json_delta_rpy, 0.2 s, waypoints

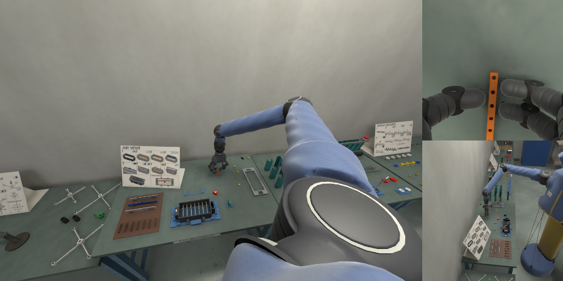R 654 -596 30, 0 0 -100, 35 94 0, 16, tips 0 -20 158, 15 19 160, -15 18 160. Base. Camera 122 -67 875, 61 -52 -60, -65 -76 0

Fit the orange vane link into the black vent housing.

{"arm": {"position": {"x": 0.0, "y": -0.3, "z": -13.1}, "thumb": {"thumb_x": 0.0, "thumb_y": 0.1, "thumb_z": 0.0}, "index": {"index_x": 0.0, "index_y": 0.1, "index_z": 0.3}, "middle": {"middle_x": 0.0, "middle_y": 0.4, "middle_z": 0.0}}}
